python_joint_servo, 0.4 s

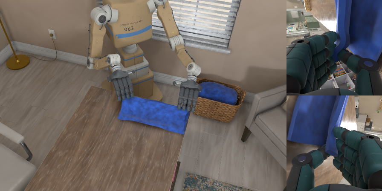R joints 11 19 128 1 -71 20, 615 -313 855, 89 -11 -43, 43 -4 90, 0, tips 0 -13 180, 43 8 183, 14 8 183, -14 8 183, -43 8 183. L joints 61 6 46 53 -42 -46, 875 -17 860, 69 -62 -37, -27 25 -93, 0, tips 0 17 180, 43 -4 183, 14 -4 183, -14 -4 183, -43 -4 183. Torso joints 367. Camera 1728 -751 2145, -61 31 -73, 45 89 0
right.servo_j([0.190, 0.330, 2.229, 0.016, -1.232, 0.343])
right.gripper.move(0.000)
right.move_thumb(0.000, -0.013, 0.180)
right.move_index(0.043, 0.008, 0.183)
right.move_middle(0.014, 0.008, 0.183)
right.move_ring(-0.014, 0.008, 0.183)
right.move_little(-0.043, 0.008, 0.183)
left.servo_j([1.062, 0.104, 0.801, 0.929, -0.736, -0.805])
left.gripper.move(0.000)
left.move_thumb(0.000, 0.017, 0.180)
left.move_index(0.043, -0.004, 0.183)
left.move_middle(0.014, -0.004, 0.183)
left.move_ring(-0.014, -0.004, 0.183)
left.move_little(-0.043, -0.004, 0.183)
torso.move(0.367)

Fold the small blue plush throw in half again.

right.servo_j([0.185, 0.338, 2.256, 0.096, -1.307, 0.294])
right.move_thumb(0.000, 0.011, 0.167)
right.move_index(0.043, -0.002, 0.179)
right.move_middle(0.014, -0.001, 0.179)
right.move_ring(-0.014, -0.002, 0.179)
right.move_little(-0.043, -0.002, 0.179)
left.servo_j([1.040, 0.138, 0.829, 0.950, -0.845, -0.833])
left.move_thumb(0.000, -0.006, 0.168)
left.move_index(0.043, 0.006, 0.178)
left.move_middle(0.014, 0.006, 0.178)
left.move_ring(-0.014, 0.006, 0.178)
left.move_little(-0.043, 0.006, 0.178)
